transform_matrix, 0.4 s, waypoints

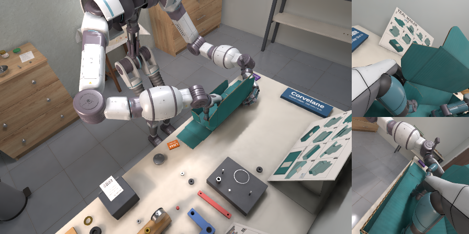R 619 -54 20, 14 1 -99, 3 100 2, 111, tips 21 -8 154, 30 124 155, 6 124 154. L 685 104 41, -3 -91 -40, -100 3 0, 30, tips 21 -35 152, 30 -83 154, 6 -86 154. Base. Camera 1032 -675 907, -49 41 -77, 73 68 -10
right matrix: -0.989 0.033 0.141 0.619 0.035 0.999 0.012 -0.054 -0.141 0.017 -0.990 0.020; gripper: 0.111; thumb: 0.021 -0.008 0.154; index: 0.030 0.124 0.155; middle: 0.006 0.124 0.154
left matrix: -0.014 -0.999 -0.029 0.685 -0.404 0.032 -0.914 0.104 0.914 -0.001 -0.405 0.041; gripper: 0.030; thumb: 0.021 -0.035 0.152; index: 0.030 -0.083 0.154; middle: 0.006 -0.086 0.154
base: 0.000 0.000 0.000

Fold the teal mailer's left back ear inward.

right matrix: -0.990 0.039 0.133 0.622 0.039 0.999 -0.003 -0.055 -0.133 0.003 -0.991 0.020; gripper: 0.089; thumb: 0.022 0.004 0.156; index: 0.030 0.116 0.156; middle: 0.006 0.120 0.154
left matrix: -0.015 -0.999 -0.031 0.689 -0.413 0.035 -0.910 0.100 0.911 -0.001 -0.413 0.039; gripper: 0.026; thumb: 0.022 -0.036 0.152; middle: 0.006 -0.085 0.154
base: 0.000 0.000 -0.001
